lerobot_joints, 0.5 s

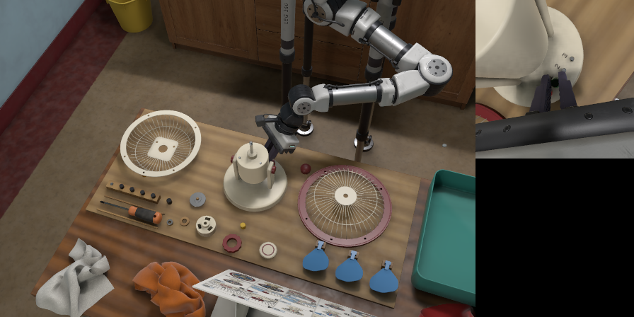R joints -76 78 99 138 -64 -64 -23, 641 -53 57, 39 -35 -85, -68 -73 -1, 13. Torso joints 685. Base. Camera 1413 268 1297, -50 -27 -83, -36 93 -8
{"j1.pos": -75.5, "j2.pos": 78.1, "j3.pos": 98.6, "j4.pos": 138.1, "j5.pos": -63.9, "j6.pos": -63.9, "j7.pos": -22.6, "grip.pos": 12, "t1.pos": 685.4, "forward.pos": 0.0, "left.pos": 0.0, "turn_left.pos": 0.0}

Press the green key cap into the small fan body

{"j1.pos": -75.6, "j2.pos": 77.6, "j3.pos": 99.8, "j4.pos": 137.6, "j5.pos": -62.9, "j6.pos": -63.6, "j7.pos": -22.3, "grip.pos": 0, "t1.pos": 685.1, "forward.pos": -0.1, "left.pos": 0.0, "turn_left.pos": 0.0}
